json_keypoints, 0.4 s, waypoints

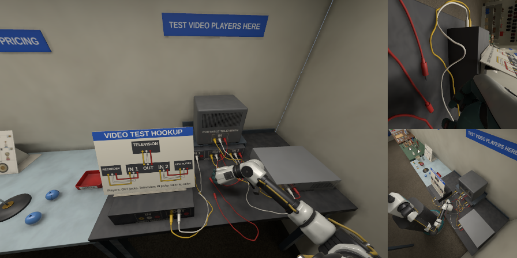R 454 -322 73, 69 -1 -72, -8 99 -9, 9, tips 15 29 124, 15 64 125, 6 44 74, -10 40 66, -22 39 59. Base. Head -21 32. Camera 86 -38 688, 77 -31 -56, -37 -93 1
{"arm": {"points": [371.0, -320.9, 159.8, 455.4, -336.6, 74.6, 453.1, -307.4, 72.0], "thumb": [14.6, 29.4, 124.0], "index": [15.2, 63.8, 124.9], "middle": [6.5, 44.0, 74.3], "ring": [-10.1, 39.9, 65.8], "little": [-21.6, 38.8, 59.4]}, "base": [0.0, 0.0, 0.000], "head": [-0.374, 0.565]}

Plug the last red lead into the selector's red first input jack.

{"arm": {"points": [395.7, -316.0, 113.8, 484.0, -325.7, 31.7, 480.8, -296.6, 30.1], "thumb": [14.6, 30.3, 124.0], "index": [15.0, 64.2, 125.0], "middle": [5.7, 44.0, 74.3], "ring": [-10.2, 40.0, 66.2], "little": [-21.3, 38.9, 59.9]}, "base": [-0.1, 0.1, 0.000]}
